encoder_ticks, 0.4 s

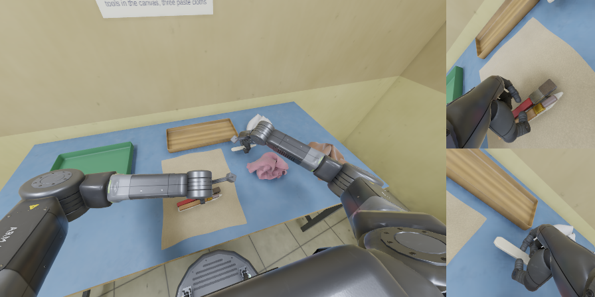R joints 42 44 -48 94 33 -65 42, 550 -268 27, 1 0 -100, 100 -2 1, 7, tips 17 31 107, 18 62 108, 7 45 62, -10 43 56, -22 41 51. L joints 72 13 -100 109 41 -93 102, 362 -14 22, -18 8 -98, -98 -6 17, 10, tips 18 -29 108, 18 -63 108, 6 -45 63, -10 -43 56, -22 -42 51. Torso joints 310. Base. Camera 83 -24 599, 64 -19 -74, -27 -96 1
2527,2553,1498,3117,2425,1311,2521,7,17,31,107,18,62,108,7,45,62,-10,43,56,-22,41,51,2867,2199,908,3294,2519,985,3204,10,18,-29,108,18,-63,108,6,-45,63,-10,-43,56,-22,-42,51,310,0,0,2048

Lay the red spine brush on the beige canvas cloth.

2527,2553,1499,3117,2425,1311,2521,0,18,38,103,20,52,102,7,44,63,-10,44,56,-21,41,51,2867,2199,908,3294,2519,985,3204,16,17,-26,107,17,-69,108,7,-43,72,-10,-41,63,-21,-40,56,310,0,0,2048
